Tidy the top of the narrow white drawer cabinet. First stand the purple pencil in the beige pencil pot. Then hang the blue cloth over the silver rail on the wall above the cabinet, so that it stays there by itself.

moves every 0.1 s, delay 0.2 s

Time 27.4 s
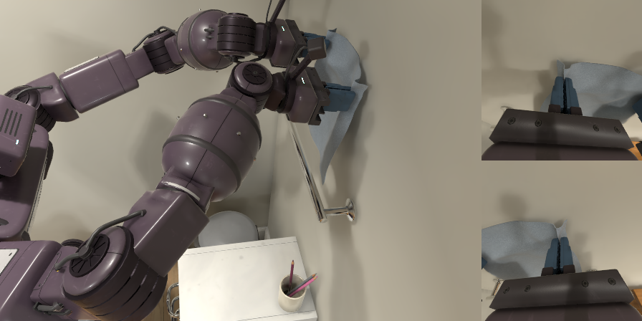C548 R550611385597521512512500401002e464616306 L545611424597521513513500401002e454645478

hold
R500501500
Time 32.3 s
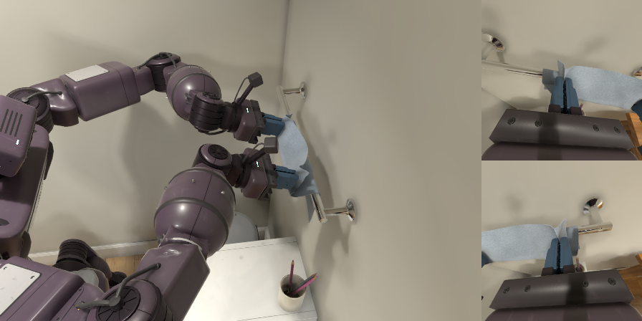C548 R531663383592538512513500401002e468631295 L526663422592537512513501401002e449671493

hold
hold
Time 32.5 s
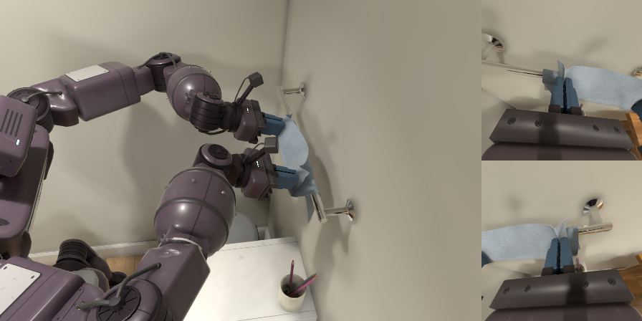C548 R531663383592538512513500401002e468631295 L526663422592537512513501401002e449671493

hold
R500500500500500500531 L500500500500500500531
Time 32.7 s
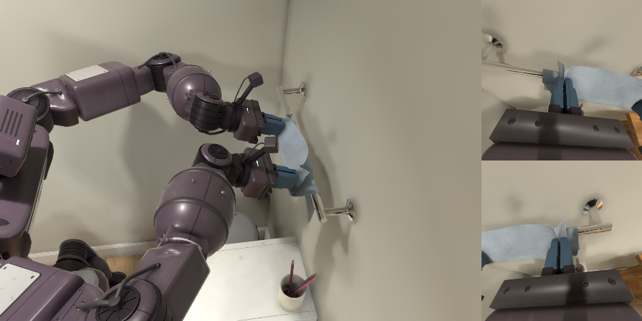C548 R531663383592538512513500401002e468631295 L526663422592537512512501401002e449671493

hold
R500500500
hold
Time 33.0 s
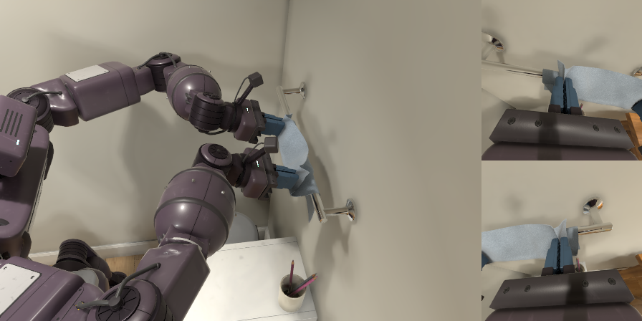C548 R531663383592538512513500401002e468631295 L526663422592537512513501401004e449671493

hold
hold
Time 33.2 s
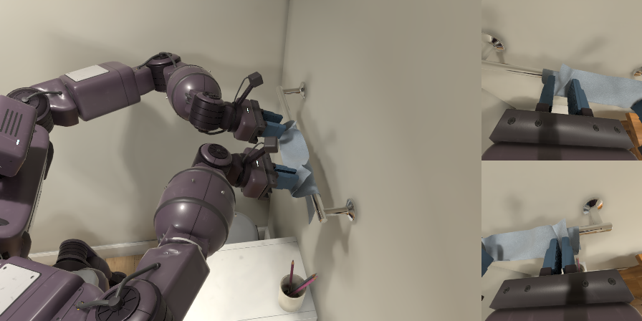C548 R531663383592537512513500401013e468631295 L526663422592537512512501401032e449671493

hold
R497500500 L497500499
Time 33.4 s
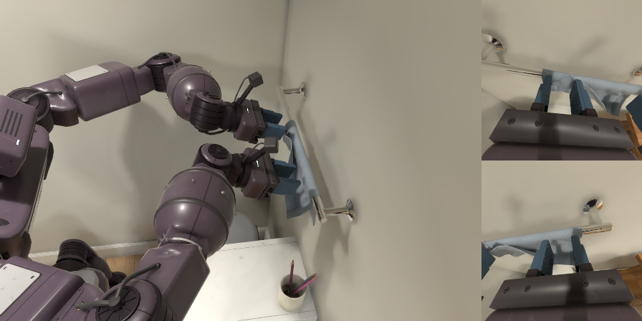C548 R531663383592538512513500401033e468631295 L526663422592537512512501401033e449671493

R493500498500500500504 L492500498500500500504
R484499496e496495496 L483500495
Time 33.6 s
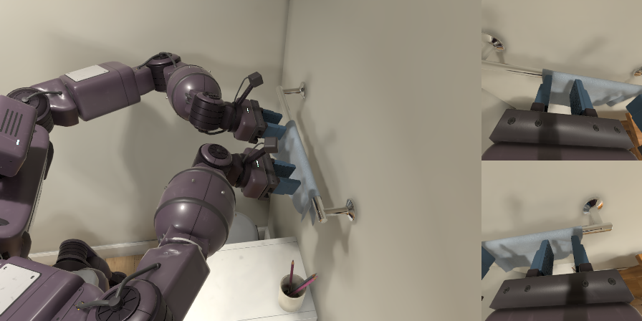C548 R531663383592538512513500401033e468631295 L526663422592537512513501401033e449671493

R473499493500500500508e493492491 L474500493500499500508
R467499491 L467500491
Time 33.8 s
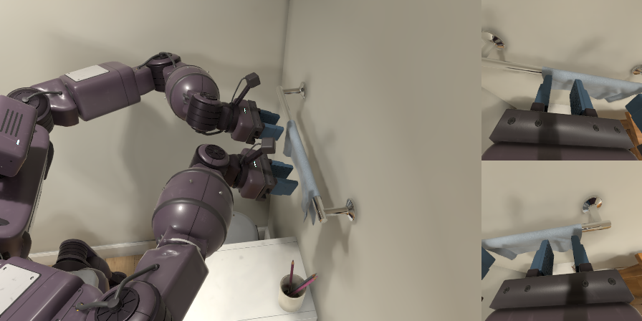C548 R529663383592538512513500401033e468631295 L524663422592537512512501401033e449671493

R466501490499500500509 L466500490500500500505e499493502
R473501492 L473501492e498487503
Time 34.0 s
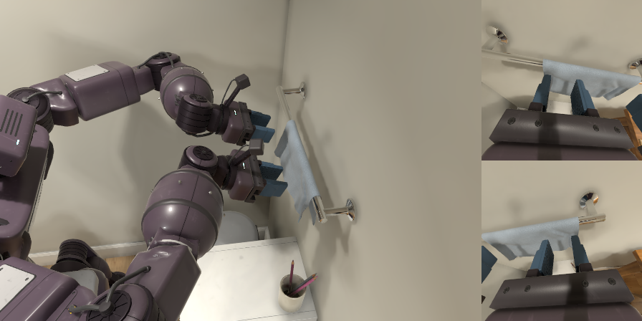C548 R522662381592537512513500401040e466629293 L517663420592537512513501401042e449671493

R481501495 L482500495e499486503
R490500498 L490499497e499491501
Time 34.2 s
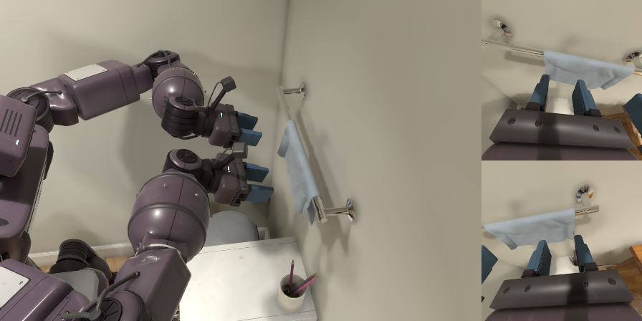C548 R515663379592537512513500401042e465628290 L510663418592537512513501401042e448670494

R497501499 Le500497500
hold
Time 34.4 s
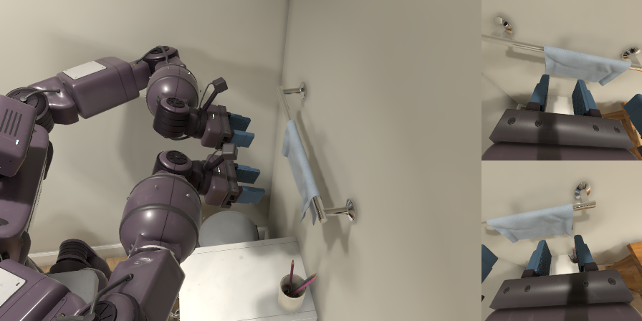C548 R511663378592537512513500401042e464627289 L507663417592537512513500401042e448667495

hold
hold
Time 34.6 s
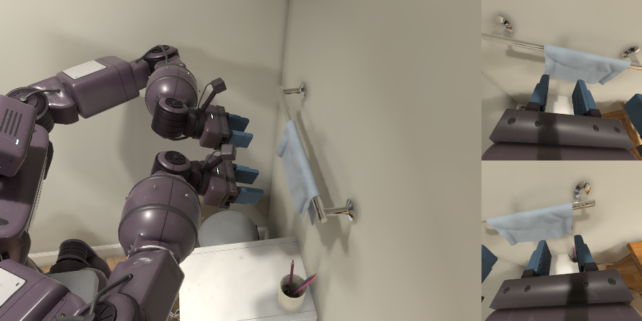C548 R511663378592537512513500401042e464627289 L506663417592537512513500401042e448666495

L500500500
hold
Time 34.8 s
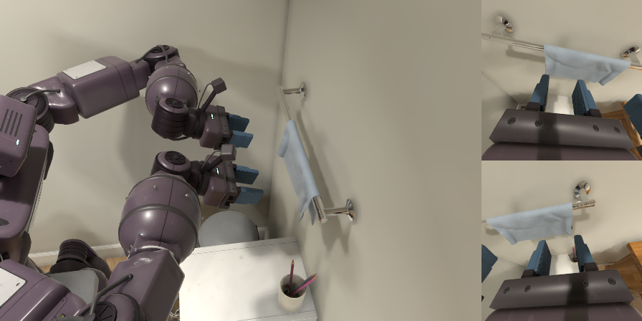C548 R511663378592537512513500401042e464627289 L507663417592537512513501401042e448666495

hold
hold
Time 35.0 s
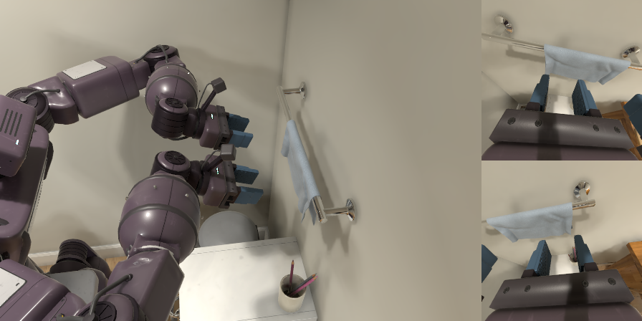C548 R511663378592537512513500401042e464627289 L506663417592537512513501401042e448666495

hold
hold
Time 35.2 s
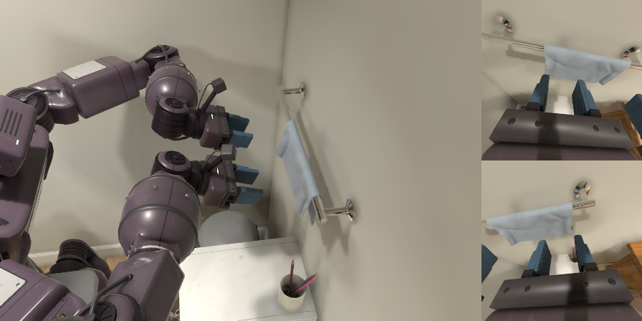C548 R511663378592537512513500401042e464627289 L507663417592537512513501401042e448666495

hold
hold
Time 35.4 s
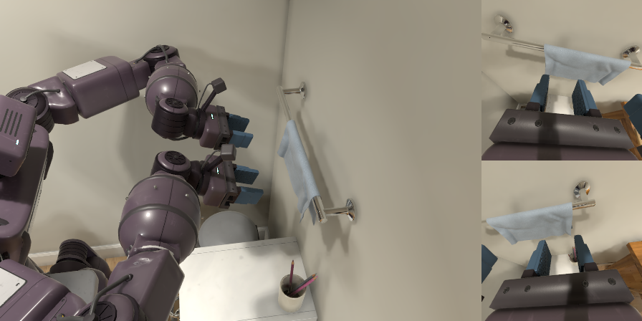C548 R511663378592537512513500401042e464627289 L506663417592537512513501401042e448666495

hold
hold
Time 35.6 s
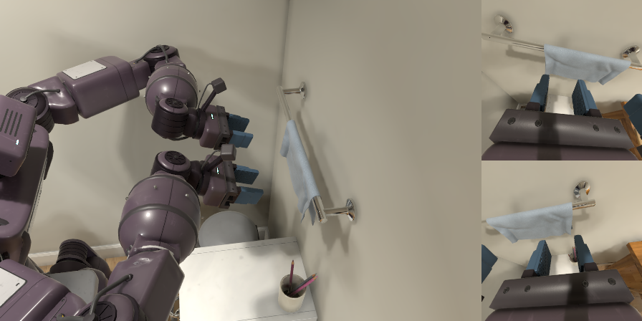C548 R511663378592537512513500401042e464627289 L507663417592537512513501401042e448666495

hold
hold
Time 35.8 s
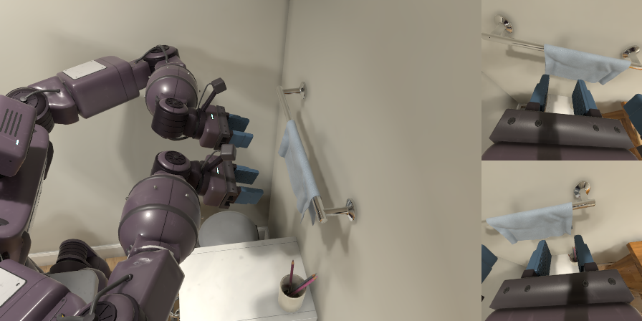C548 R511663378592537512513500401042e464627289 L507663417592537512513501401042e448666495

hold
hold
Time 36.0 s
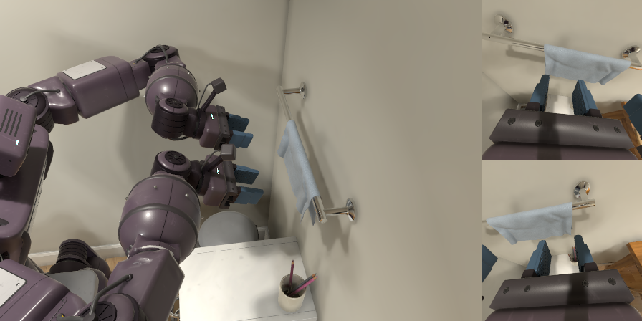C548 R511663378592537512513500401042e464627289 L506663417592537512513501401042e448666495

hold
hold
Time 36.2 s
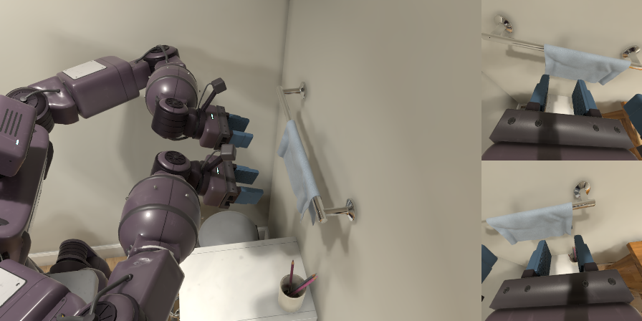C548 R511663378592537512513500401042e464627289 L506663417592537512513501401042e448666495

hold
hold
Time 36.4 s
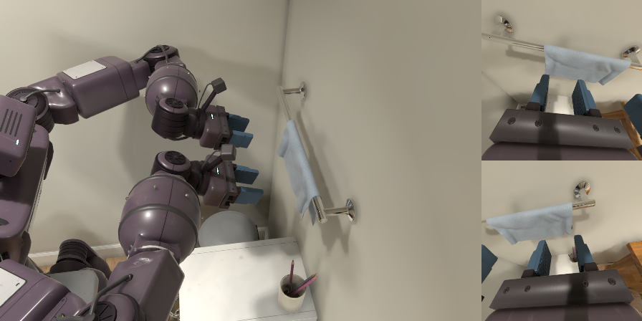C548 R511663378592537512513500401042e464627289 L506663417592537512513501401042e448666495

hold
hold
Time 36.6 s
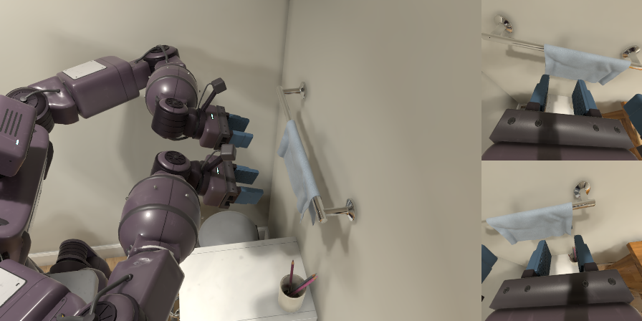C548 R511663378592537512513500401042e464627289 L506663417592537512513501401042e448666495

done
